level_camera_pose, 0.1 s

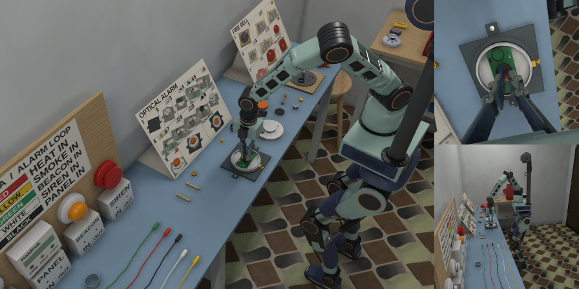R 108 1191 1110, 0 100 0, 86 0 -51, 11. Base. Camera 2046, 0 71 70, 100 1 0
R527798528500600500586500449011 B500500500

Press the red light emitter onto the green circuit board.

R527799528500600500586500449000
